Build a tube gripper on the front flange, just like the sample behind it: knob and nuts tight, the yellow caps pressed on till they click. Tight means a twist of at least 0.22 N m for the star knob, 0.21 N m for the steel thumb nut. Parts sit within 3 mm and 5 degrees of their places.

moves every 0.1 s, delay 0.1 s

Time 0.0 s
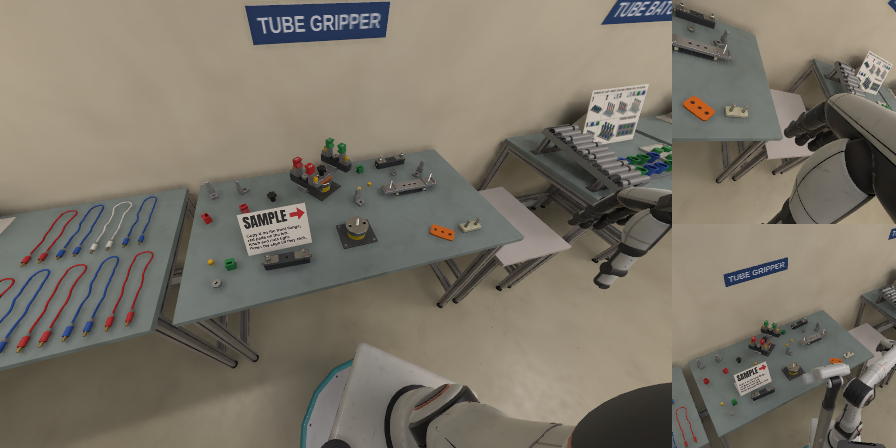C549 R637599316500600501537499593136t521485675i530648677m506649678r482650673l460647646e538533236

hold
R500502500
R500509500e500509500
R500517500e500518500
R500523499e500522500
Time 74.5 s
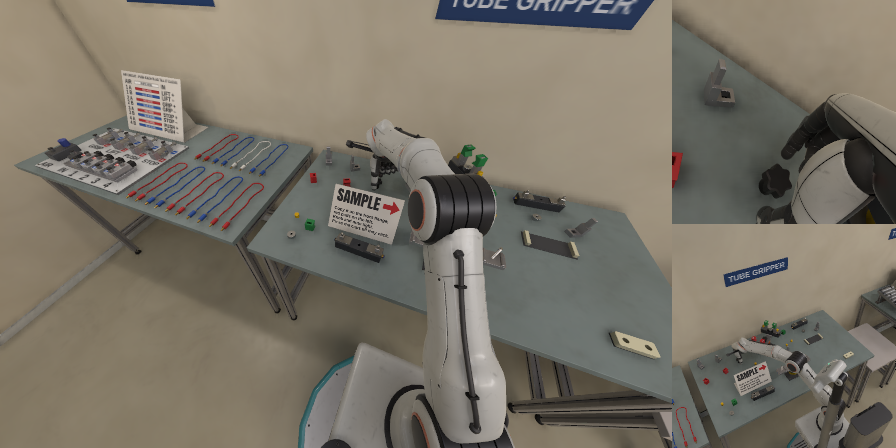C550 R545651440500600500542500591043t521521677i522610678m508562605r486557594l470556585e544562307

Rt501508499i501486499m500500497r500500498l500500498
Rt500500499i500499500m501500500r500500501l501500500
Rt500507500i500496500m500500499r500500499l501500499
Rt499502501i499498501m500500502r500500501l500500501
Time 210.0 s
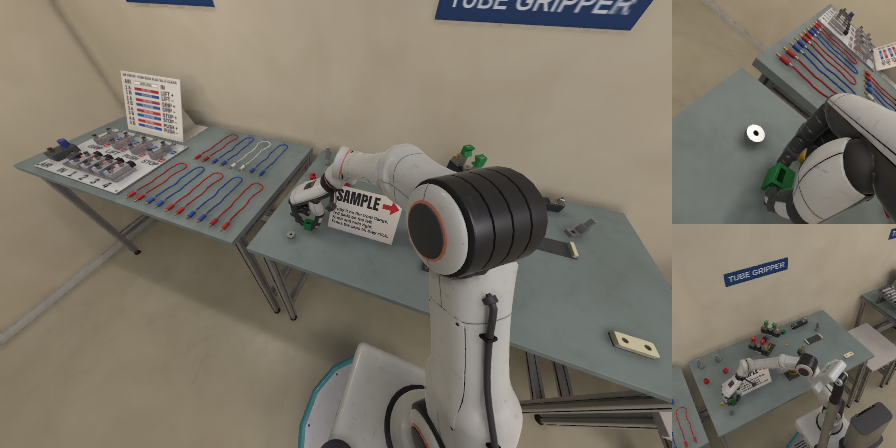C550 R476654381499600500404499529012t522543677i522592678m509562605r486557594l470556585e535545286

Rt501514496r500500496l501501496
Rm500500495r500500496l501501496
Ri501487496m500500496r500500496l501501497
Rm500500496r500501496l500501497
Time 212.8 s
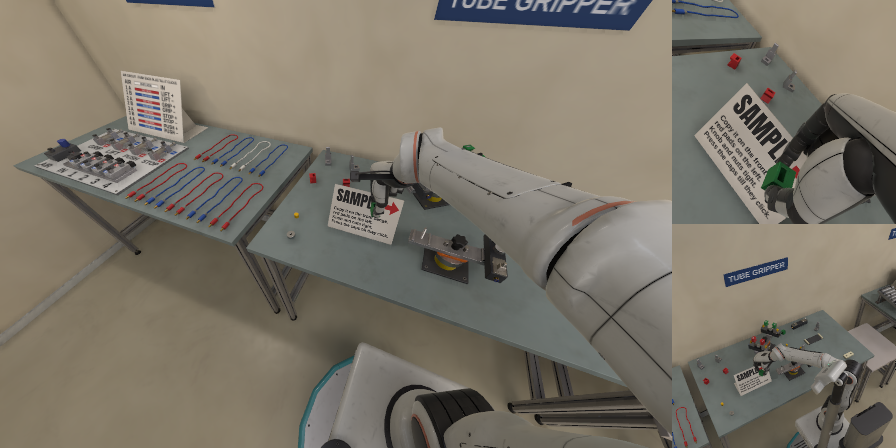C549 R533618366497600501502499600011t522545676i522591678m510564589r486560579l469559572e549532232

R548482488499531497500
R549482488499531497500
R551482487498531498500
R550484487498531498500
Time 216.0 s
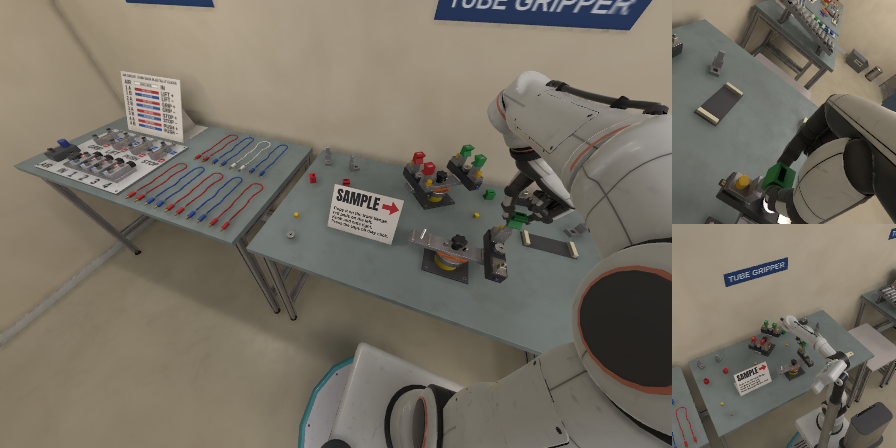C549 R616605344502600500594498466011t522545676i522591678m510564589r486560579l469559572e552533253

R500505499
R500505499
R500505500
R500505499
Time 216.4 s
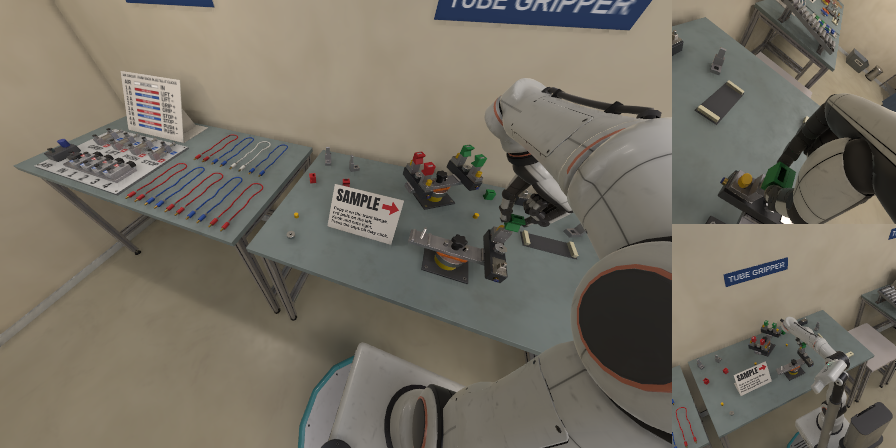C549 R616608344502600500594498466011t522545676i522591678m510564589r486560579l469559572e552533253

R500505499
R500505499
R501505499
R501505499
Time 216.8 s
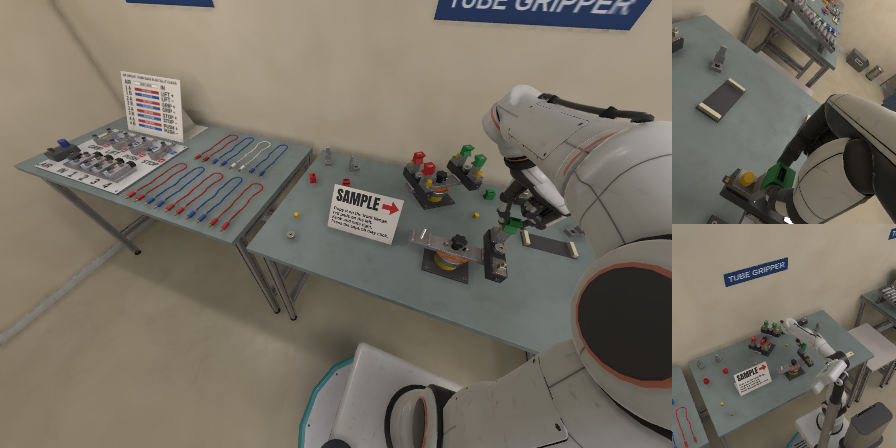C549 R616610344502600500594498466011t522545676i522591678m510564589r486560579l469559572e552533254

R500505499
R500505500
R500505500
R500505499
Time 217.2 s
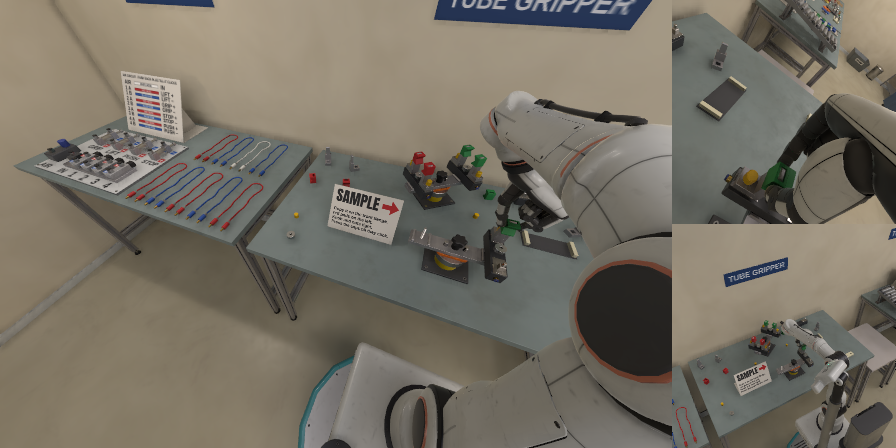C549 R616613345502600500594498466011t521545676i522591678m510564589r486560579l469559572e552533254

R500499499
R500499500
hold
hold
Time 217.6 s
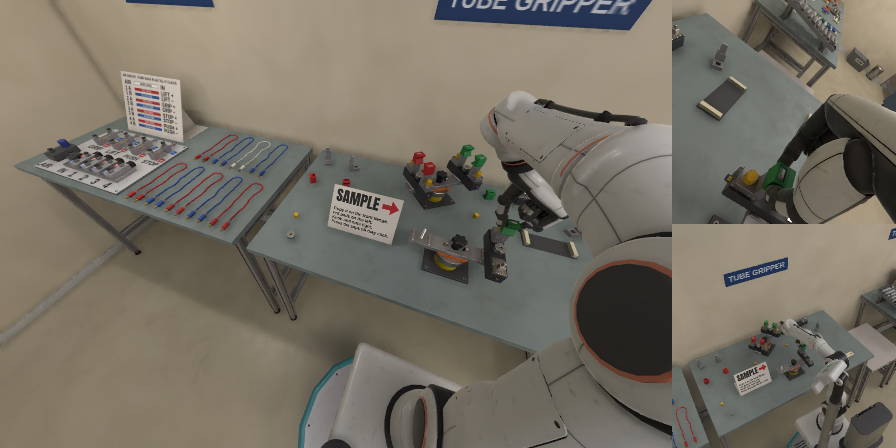C549 R616612345502600500594498466011t521546676i522591678m510564589r486560579l469559572e552533254

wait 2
R500499499t501508498i501490497r500501500
Rt500502499i500497499
R501498499t500499500i500501500r500499500
Rt500499500i500502500r500499500
R500498499t500499500i500502500
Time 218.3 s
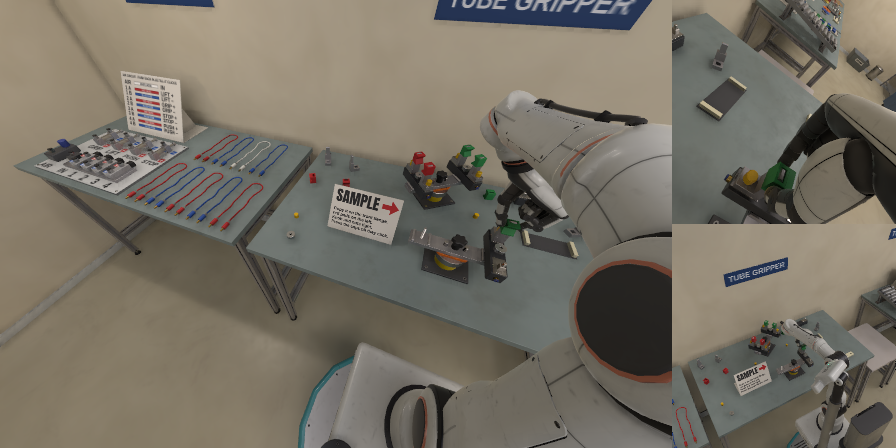C549 R616612345502600500594498466013t521544676i522592678m510564589r486560580l469559572e552533254

R500498499t500498500i500502500
R500495499t500492500i500506500m500499503r500499502l500499502
R499490500t500490500i500507500m500499508r500499505l500498505
R499483500i500505500m500498510r500499505
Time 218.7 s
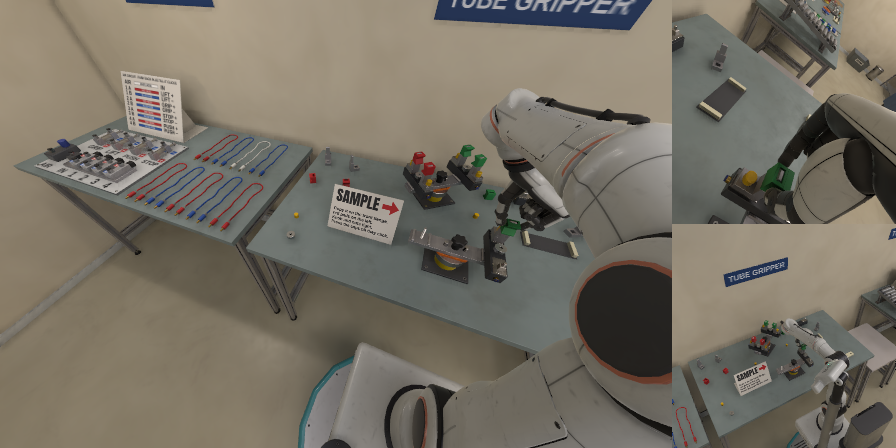C549 R616611345502600500594498466018t521540676i522596678m510563590r486559580l469559573e552533254

R500479499t500496500m499499510r500499509l501498507
R500478499m499500507l501499506
R500480499m500500503r500499506l501499506
R500485499m500501503l500500503
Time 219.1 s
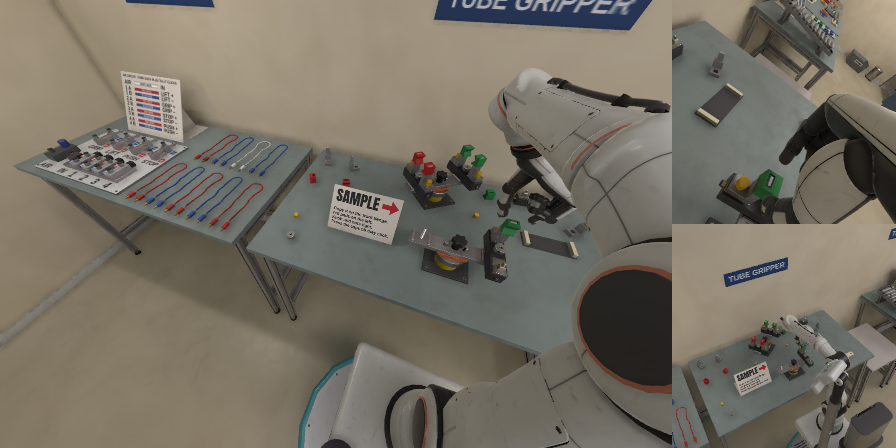C549 R616603345502600500594498466027t521533676i522601678m509561602r486557590l469556581e552533253

R501491499r500500502l501500502
hold
Rm500500501
R500499499
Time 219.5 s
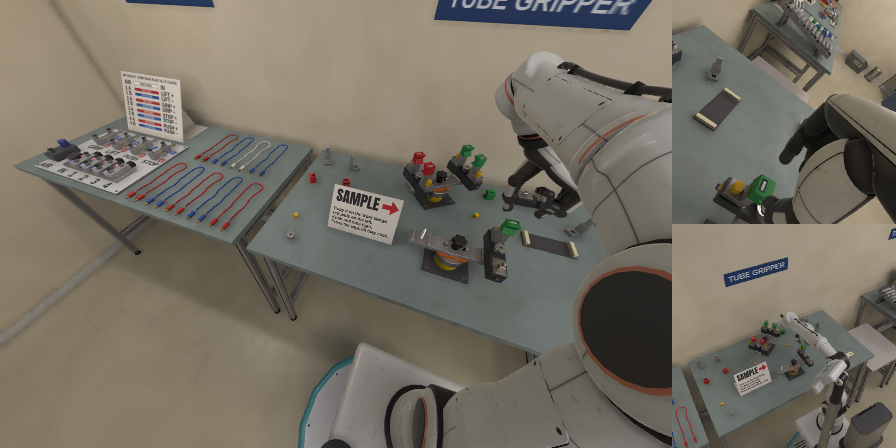C549 R616599345502600500594498466028t521532676i522602678m509562605r486557593l470556585e552533253

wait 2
B504494500
B510483501
B517472502
B524462502
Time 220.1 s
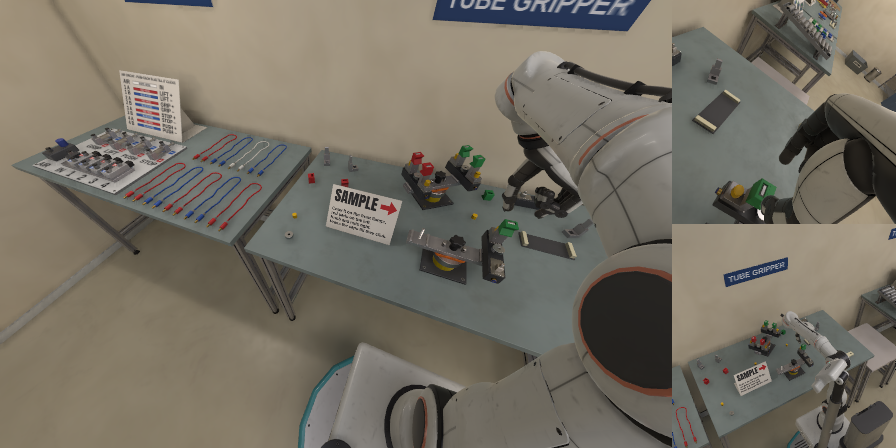C549 R617598345503600500594498466028t521532676i522602678m509562605r486557593l470556585e554533253

B528455502
B531451502
B532449502
B531451502
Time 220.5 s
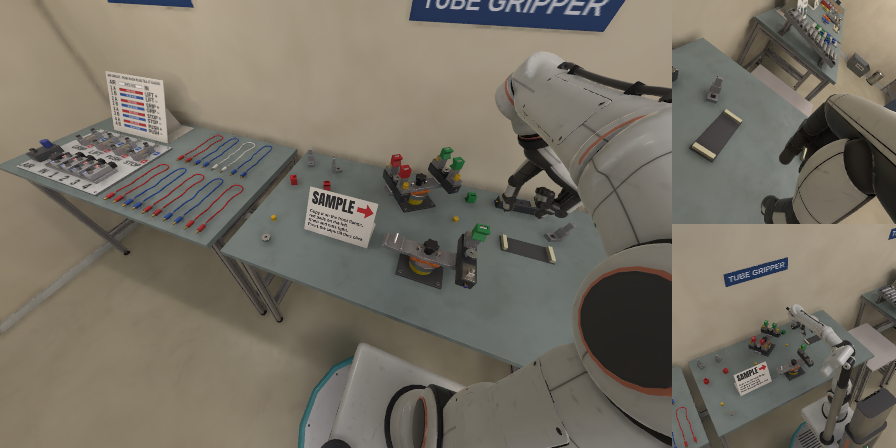C549 R617599345502600500594498466028t521532676i522602678m509562605r486557593l470556585e552533253

B529454502
B525461502
R498499499 B520469502
B512480501
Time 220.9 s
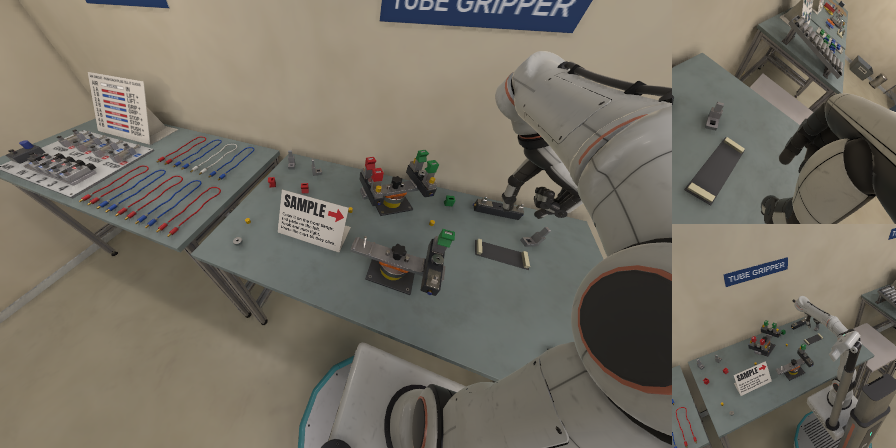C549 R616599345502600500594498466028t521532676i522602678m509562605r486557593l470556585e552533253

B505491500
hold
hold
hold
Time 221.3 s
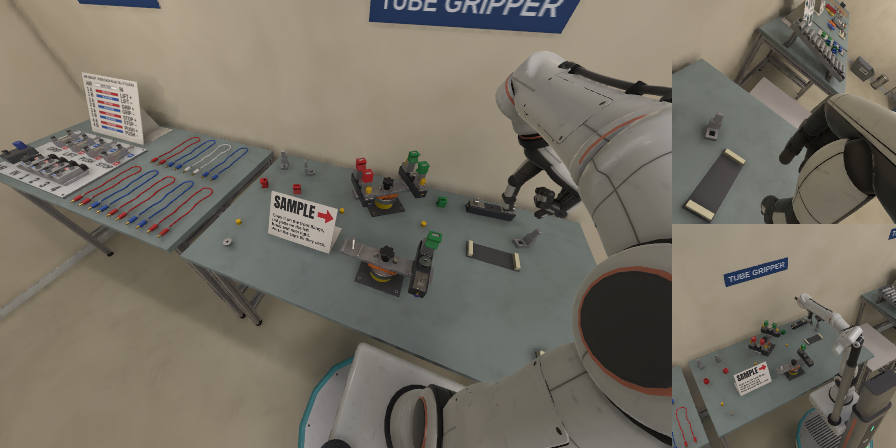C549 R616599345502600500594498466028t521532676i522602678m509562605r486557593l470556585e552533253

hold
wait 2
Rt500498501i500501501
Rt500490502i501509502m499500510
Rt500475503i504526503m498517546
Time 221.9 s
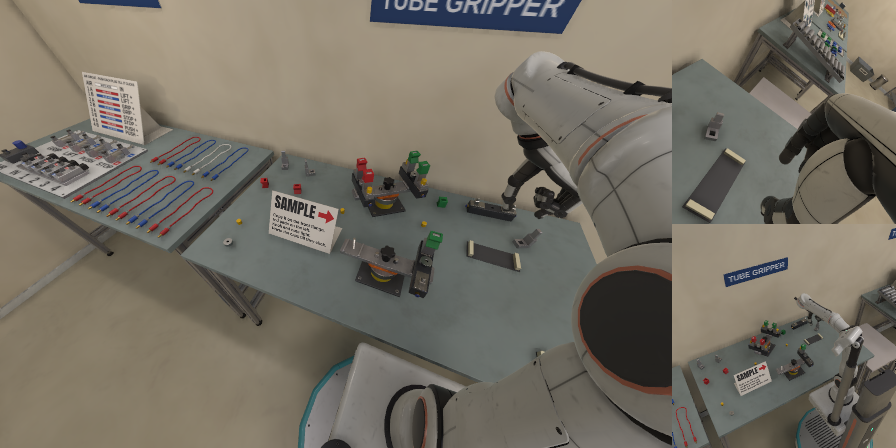C549 R616599345502600500594498466030t521531677i522603679m509562606r486557593l470556585e552533253

Rt500462500i509538500m496557567
Rt501469498i510533497m499575553
Rt501479496i507518496m502560521
Ri503507498m503533503
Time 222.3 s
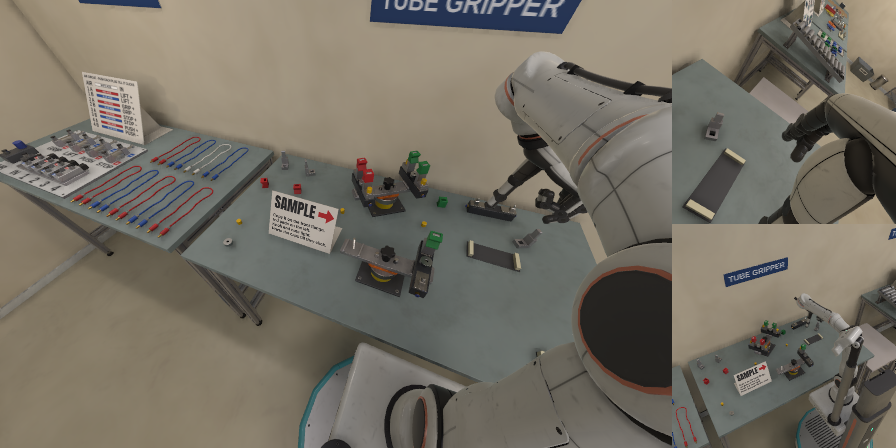C549 R616599345502600500594498466123t521492677i532644678m506627677r486557593l470556585e552533253

Rm502515500
hold
R501500500500498500500t500505501i500493501m500492500
R502500501500494500500t500511501i500488501m500488500
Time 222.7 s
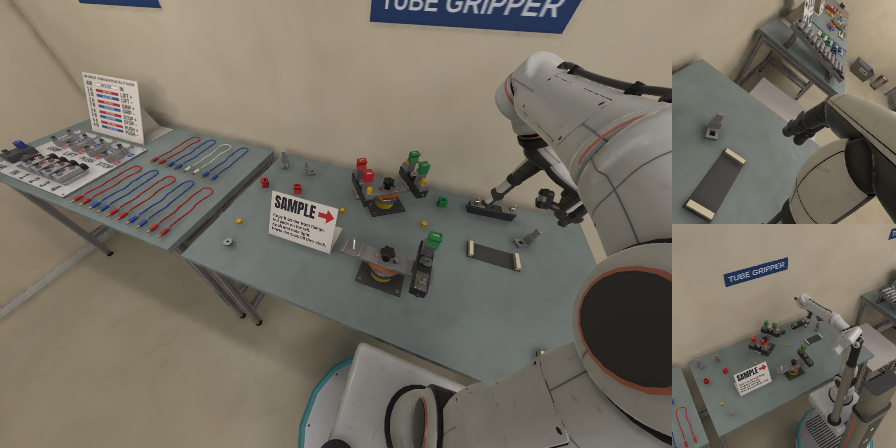C549 R616599345502600500594498466136t522485675i533648677m509648678r486557593l470556585e552533253

R503501504500489500500t500513501i500488500m500488500
R505504506500482500500t500512500i500489500m500489500
R507506510500476500500t499511500i500489500m500488500
R509506513501470500500t499511500i500488500m500488500
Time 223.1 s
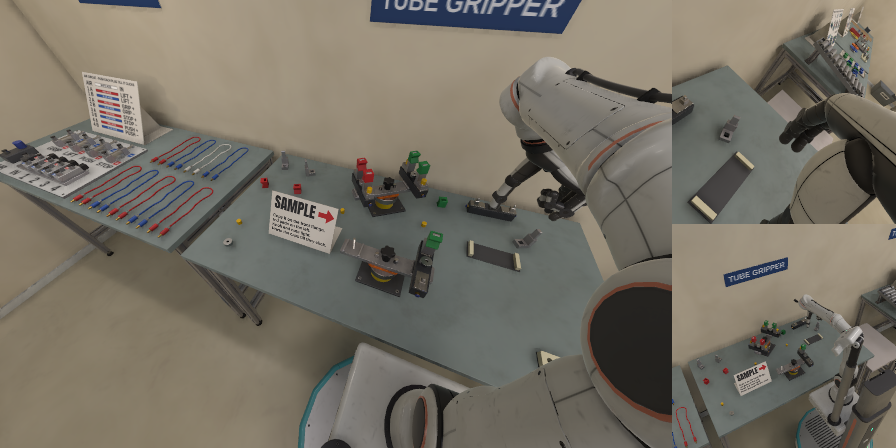C549 R618600347502600499599498487108t522501677i533631678m509631678r486557593l470556585e551532250

R511506516501464501500t500512500i500489500m500488500
R513508519502461501500t500511500i500489500m500488500
R515510521502462500500t500510500i500489500m500489500
R515511521502466499500t500509500i500495500m500495500
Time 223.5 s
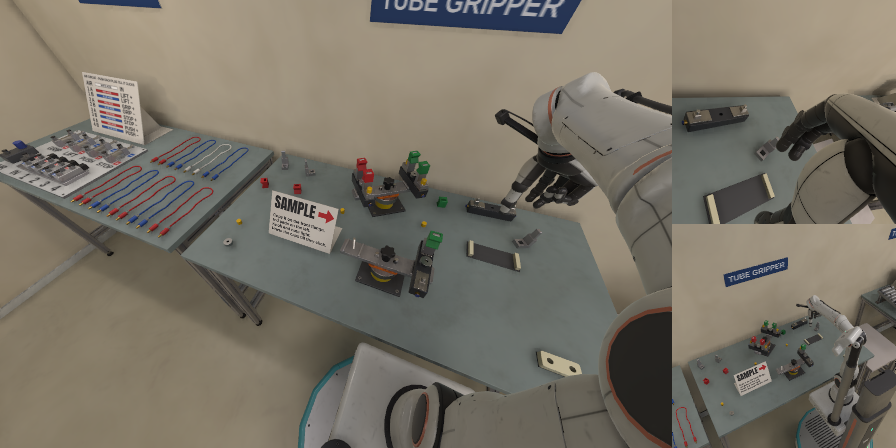C549 R623604354500600499594501535082t521514677i533618678m509617678r486557593l470556585e551532246

R515511521503470500500t500502500i500496500m500497500
R515509521503474500500t500502500
R517510522503476500500m500498500
R521512524502478500500t500501500m500499500
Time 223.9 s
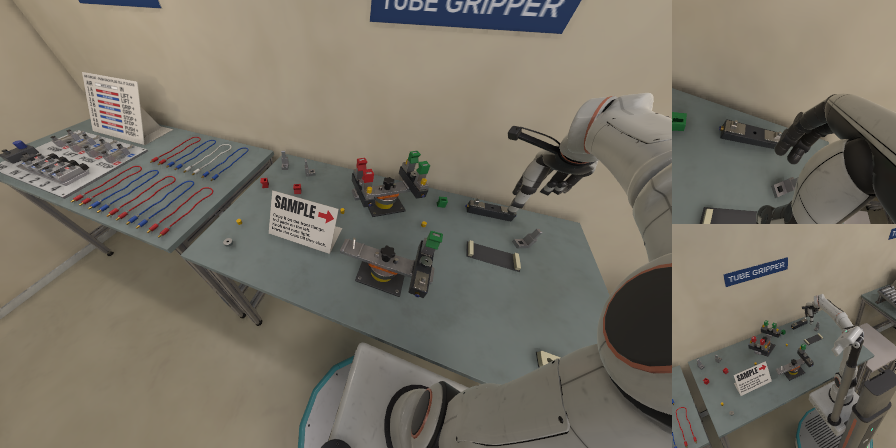C549 R630609365500600499564501577068t521521677i533610678m509610678r486557593l470556585e555533251

R525516529502480500500t500501500
R528522536502481500500t500501500m500501500
R527527539502485500500
R527529540502491500500
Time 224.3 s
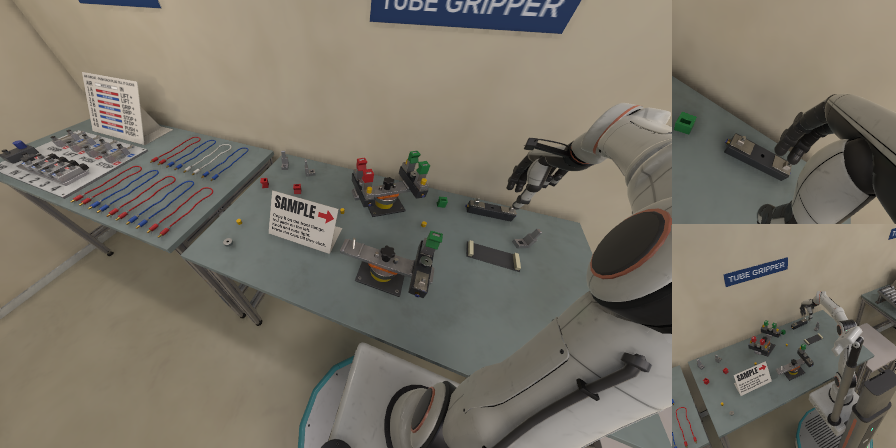C549 R641617379500600499537501593067t521522677i533610678m509610678r486557593l470556585e568538265

R524530536502496500500
R520530529
R514527520
R509525511
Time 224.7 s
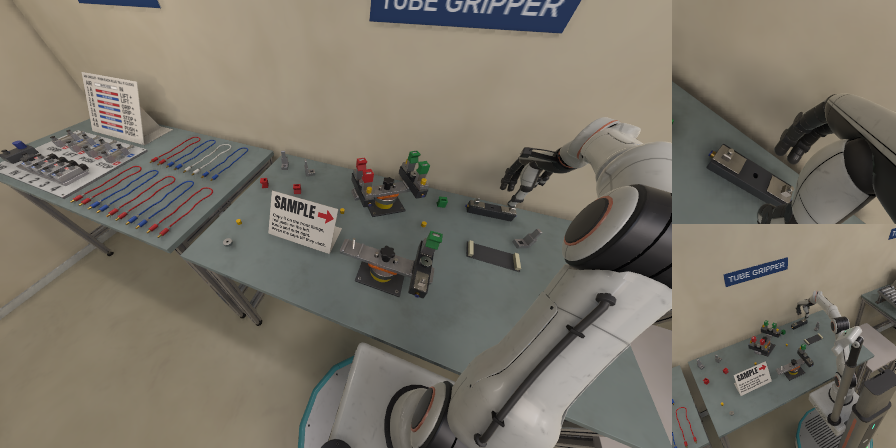C550 R650629392499600498531502595067t521522677i533610678m509611678r486557593l470556585e581549281

R505522505502500499500
R501514502
R500507500
hold
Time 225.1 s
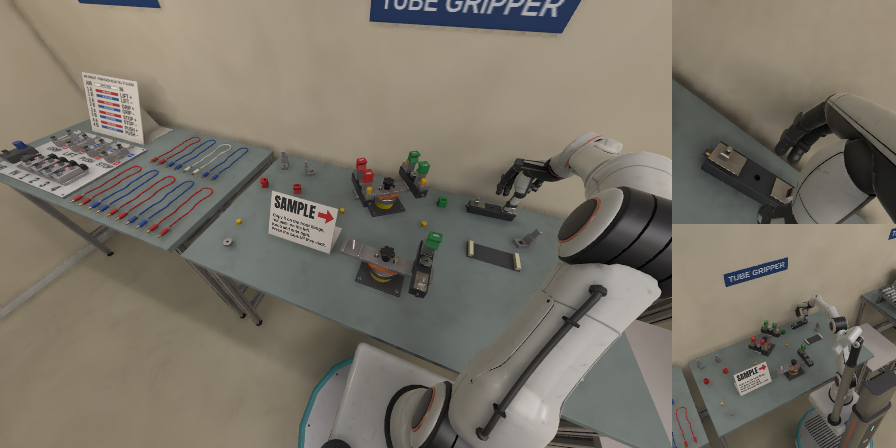C550 R653639396500600500531500595067t521522677i533610678m509611678r486557593l470556585e584552285

R500500499
hold
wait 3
R498499499
hold
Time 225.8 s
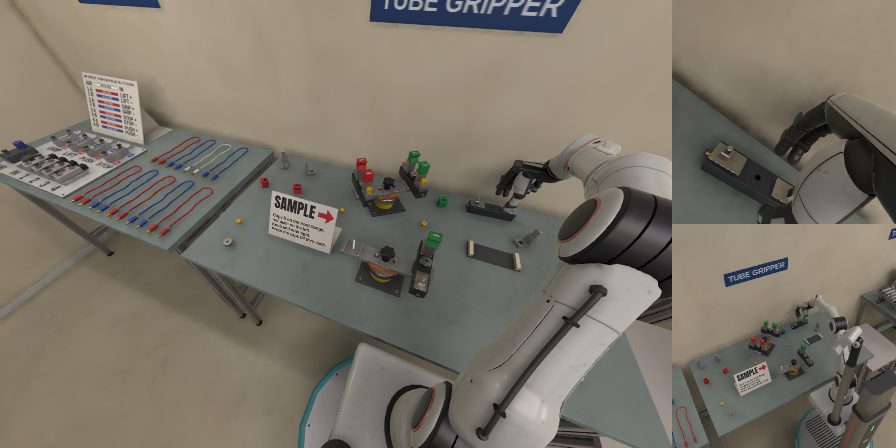C550 R653639396500600500531500595067t521522677i533610678m509611678r486557593l470556585e584552285

hold
hold
R498503503
R497507506
R496512507
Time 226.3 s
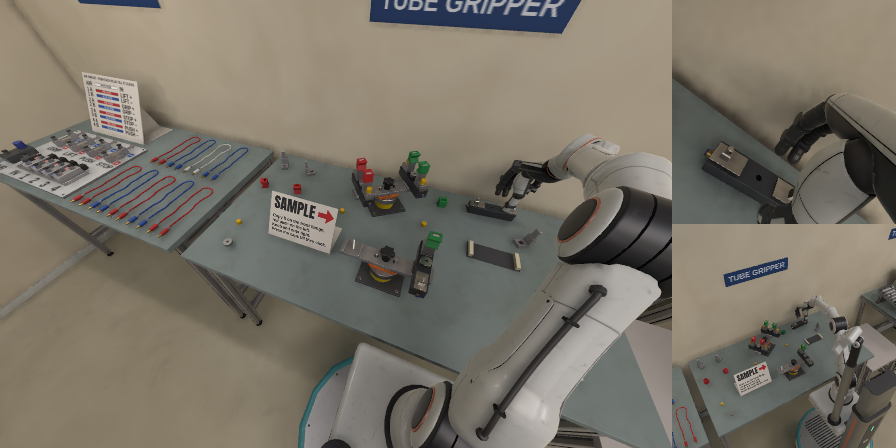C549 R652640397500600500531500595067t521522677i533610678m509611678r486557593l470556585e584553285

R495514507
R495519505
R497522502
R499519500
